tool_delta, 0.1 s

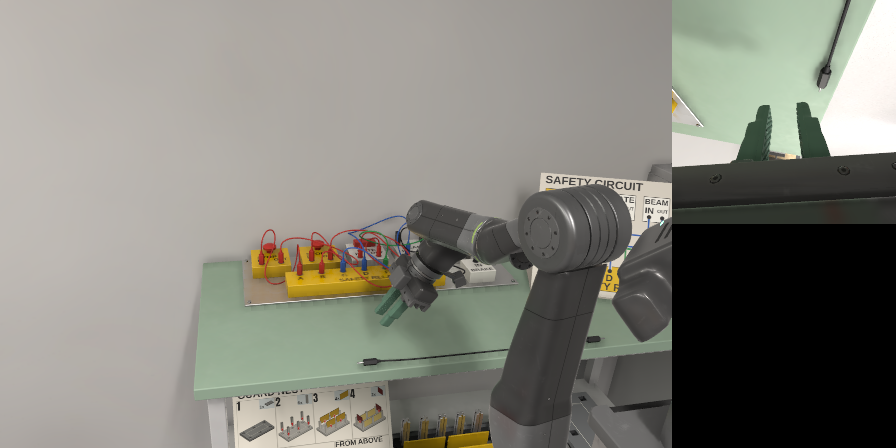R 110 642 970, -54 84 4, 27 22 -94, 23. Base. Camera 1575, 1 41 91, 100 -2 0

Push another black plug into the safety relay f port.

R513521506494487512500 B500500500
